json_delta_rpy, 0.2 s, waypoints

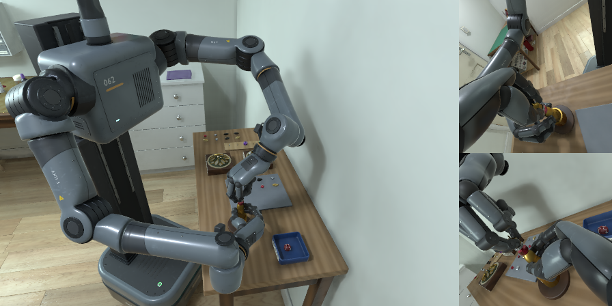R 499 -23 838, -67 70 -26, 73 69 0, 16, tips 16 29 124, 25 60 125, 6 63 124, -14 43 56. L 493 -20 899, 0 0 -100, 56 83 0, 11, tips 17 -31 123, 24 -58 125, 6 -59 124, -13 -40 67. Base. Camera 709 -512 1441, -37 72 -59, 89 45 0

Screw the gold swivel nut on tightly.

{"right": {"position": {"x": 0.3, "y": -0.7, "z": -0.7}, "rotation": {"roll": 0.2, "pitch": -0.1, "yaw": 0.0}, "grip": 0.01, "thumb": {"thumb_x": 1.3, "thumb_y": 32.0, "thumb_z": -13.0}, "index": {"index_x": -0.9, "index_y": -14.9, "index_z": -6.3}, "middle": {"middle_x": 0.0, "middle_y": -18.6, "middle_z": -9.5}, "ring": {"ring_x": 0.1, "ring_y": 0.1, "ring_z": 0.0}}, "left": {"position": {"x": 0.6, "y": -0.8, "z": -0.2}, "rotation": {"roll": 0.4, "pitch": 0.3, "yaw": -26.5}, "grip": 0.00, "thumb": {"thumb_x": 1.0, "thumb_y": -13.0, "thumb_z": -3.0}, "index": {"index_x": 0.0, "index_y": 4.0, "index_z": -2.0}, "middle": {"middle_x": 0.0, "middle_y": 4.0, "middle_z": -2.0}, "ring": {"ring_x": 0.0, "ring_y": 0.0, "ring_z": -2.0}}}
